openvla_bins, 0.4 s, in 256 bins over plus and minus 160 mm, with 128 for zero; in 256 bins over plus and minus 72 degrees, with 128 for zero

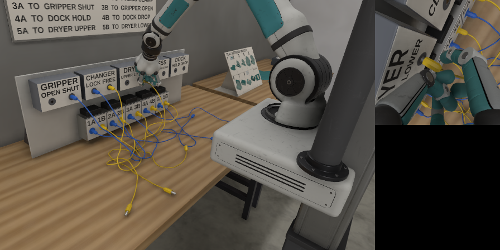R -191 -199 1168, -27 51 82, 25 86 -45, 35, tips 0 29 99, 19 -6 146, 16 22 108, -12 17 147, 15 4 119. Base. Camera 593, 9 -89 -45

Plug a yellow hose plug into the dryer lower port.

135 132 125 130 125 129 56 128 128 128 128 128 128 128 128 128 128 128 128 128 128 128 128 128 128
